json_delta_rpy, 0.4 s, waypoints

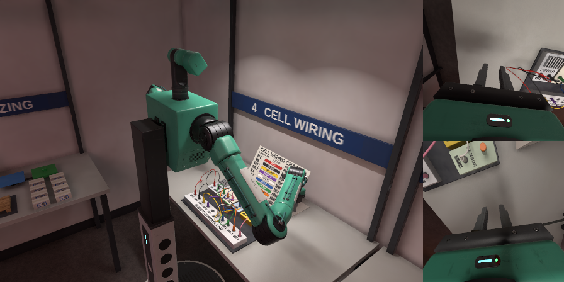R 433 -381 200, 5 3 -100, 99 -12 4, 27. L 444 449 192, 0 0 -100, 0 -100 0, 27. Base. Camera -509 -1103 1089, 50 76 -42, 83 -55 -1

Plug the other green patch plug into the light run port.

{"right": {"position": {"x": 11.2, "y": -65.9, "z": -8.4}, "rotation": {"roll": -2.0, "pitch": 2.8, "yaw": 6.3}}, "left": {"position": {"x": -0.2, "y": 0.1, "z": -0.1}}, "base": {"forward": -0.1, "left": 0.1, "turn_left": 0.0}}
